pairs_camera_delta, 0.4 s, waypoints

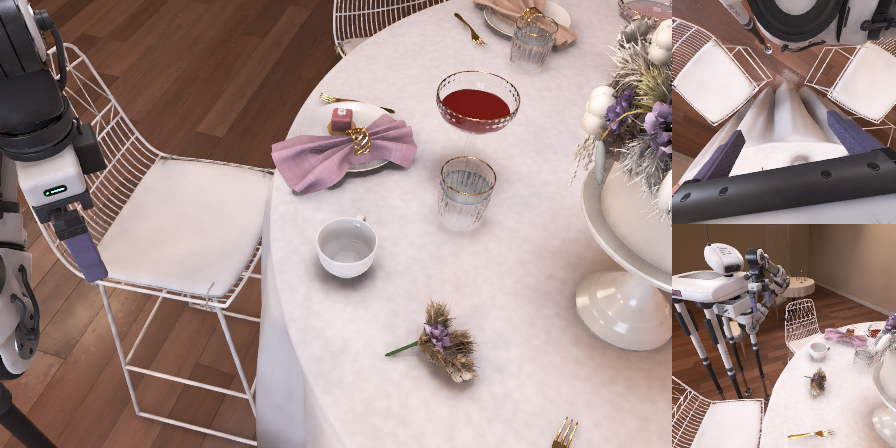R -263 4 618, 0 66 75, -44 -68 59, 110. Camera 715, 1 -66 -75

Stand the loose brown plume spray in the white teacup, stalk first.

position x=+64 y=+16 z=+11 rotation rx=-1.2 ry=-10.9 rz=-17.5
